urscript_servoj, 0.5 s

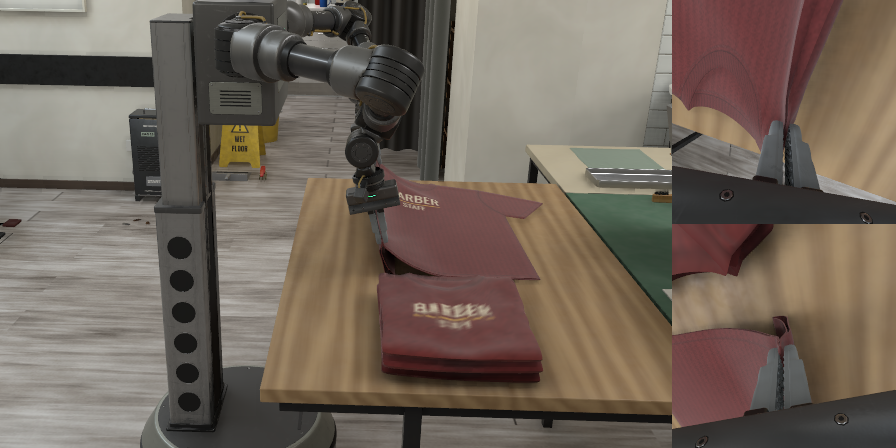R joints 90 42 -126 135 -62 -39 88, 377 -284 89, 23 0 -97, -97 1 -23, 3. L joints 89 56 -124 132 -57 -35 -114, 386 343 89, 23 -1 -97, -97 1 -23, 4. Torso joints 826. Base. Camera 295 -1817 695, -1 94 -35, 100 2 2
servoj([1.5625, 0.7283, -2.1987, 2.3628, -1.0877, -0.6763, 1.5367]) # right
rq_move(247) # right
servoj([1.5574, 0.9826, -2.1566, 2.2965, -1.0004, -0.6056, -1.9829]) # left
rq_move(245) # left
set_torso([0.826])
set_base([0.000, 0.000, 0.0000])

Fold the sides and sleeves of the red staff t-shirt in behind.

servoj([1.4623, 0.7278, -2.1759, 2.3850, -1.1302, -0.8100, 1.5734]) # right
rq_move(255) # right
servoj([1.4829, 1.0088, -2.1689, 2.3194, -0.9333, -0.7240, -2.0322]) # left
rq_move(255) # left
